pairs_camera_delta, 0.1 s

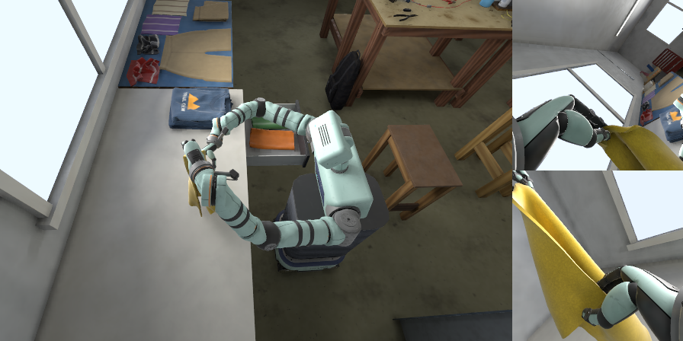R -184 4 983, 27 94 -21, -95 23 -21, 26, tips 13 20 104, 17 59 105, 4 59 105. L -197 -60 763, -41 -10 91, 36 90 26, 0, tips 14 -32 105, 18 -43 106, 4 -39 105. Base. Camera 1932, 6 -53 -85

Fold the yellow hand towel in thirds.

R: position x=+0 y=+0 z=+0 grip=+1 thumb thumb_x=+0 thumb_y=+0 thumb_z=+0 index index_x=+0 index_y=+0 index_z=+0 middle middle_x=+0 middle_y=+0 middle_z=+0 | L: position x=+0 y=+0 z=+0 thumb thumb_x=+4 thumb_y=-36 thumb_z=-21 index index_x=-3 index_y=+27 index_z=-15 middle middle_x=+1 middle_y=+11 middle_z=-7
